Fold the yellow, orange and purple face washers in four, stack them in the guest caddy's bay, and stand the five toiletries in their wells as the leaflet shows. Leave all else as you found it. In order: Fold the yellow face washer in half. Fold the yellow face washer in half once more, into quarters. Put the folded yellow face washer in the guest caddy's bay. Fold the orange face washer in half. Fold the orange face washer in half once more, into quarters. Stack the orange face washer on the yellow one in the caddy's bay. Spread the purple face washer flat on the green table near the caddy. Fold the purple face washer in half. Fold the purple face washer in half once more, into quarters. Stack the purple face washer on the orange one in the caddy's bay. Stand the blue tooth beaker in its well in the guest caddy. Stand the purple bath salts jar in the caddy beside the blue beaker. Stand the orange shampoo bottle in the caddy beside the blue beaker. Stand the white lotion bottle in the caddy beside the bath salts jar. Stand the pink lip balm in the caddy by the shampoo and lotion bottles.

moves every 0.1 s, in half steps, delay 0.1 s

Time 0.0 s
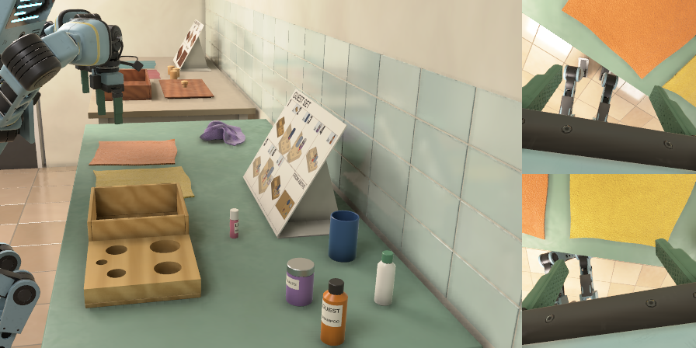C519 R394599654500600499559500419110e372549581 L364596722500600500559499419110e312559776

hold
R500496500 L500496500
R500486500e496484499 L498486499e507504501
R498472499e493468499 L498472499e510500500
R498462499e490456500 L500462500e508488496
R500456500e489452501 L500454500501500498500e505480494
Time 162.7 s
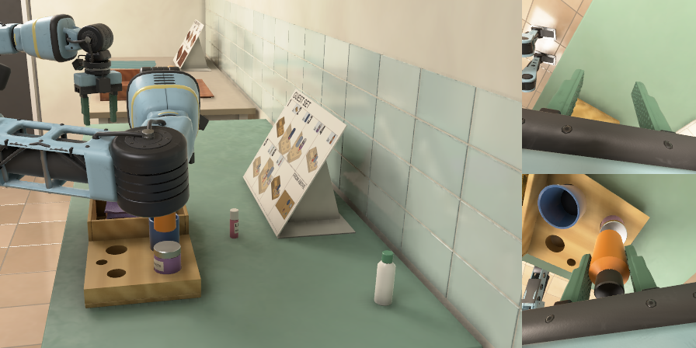C519 R451602513500600500585500447040e463560436 L393596636499600500580500560061e316545640

R402502553500472500500
R409506548500474500500
R426526538500478503500
R446548529500484503500
R470564515
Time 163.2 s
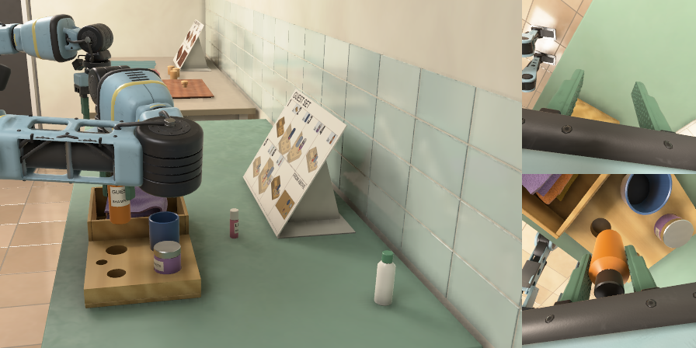C519 R428606526500600500595500469040e466562458 L393596636500600500580500560061e316546640

R491568505
R500550500
R501528498
R500512500
hold
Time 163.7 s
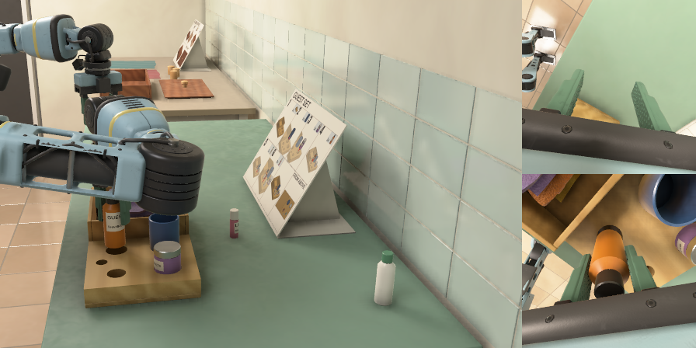C519 R426619527499600500595501470040e465570461 L393596636500600500580500560061e316546640

hold
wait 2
R503502500
R504506501
R502510501
R500512500e500498500
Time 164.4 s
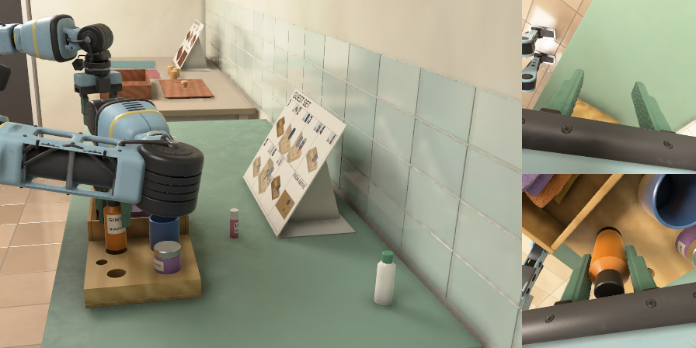C519 R426621528500600500595501470040e465571461 L393596636500600500580500560061e316546640

R500512500
R500510500
R500510500
R500510500
R500510500
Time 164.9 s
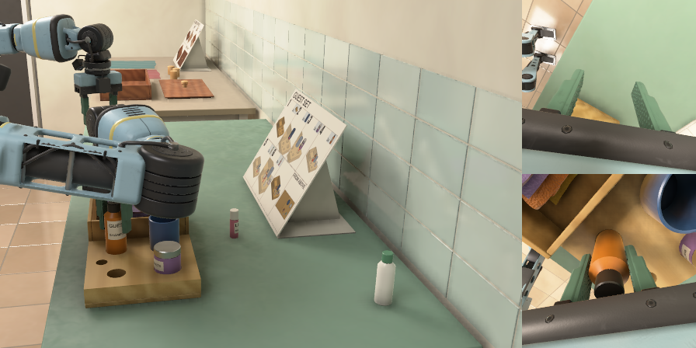C519 R426624528500600500595501470040e465571460 L393596636500600500580500560061e316546640

R500510500
R500510500
R500510500
R500510500
R500512500
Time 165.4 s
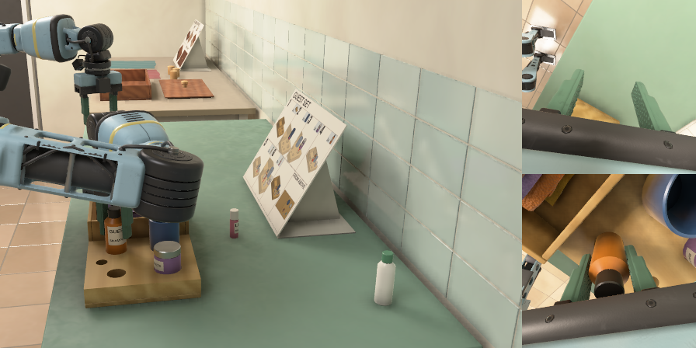C519 R426627528500600500595501470040e464573460 L393596636500600500580500560061e316546640

R500512500
R500510500
R500510500
R500510500
R500508500
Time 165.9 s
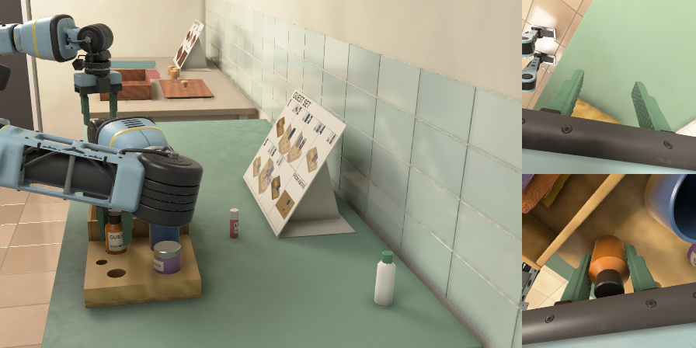C519 R426630528500600500595500470040e464575460 L393596636500600500580500560061e316546640

R500500500
hold
hold
hold
hold
hold
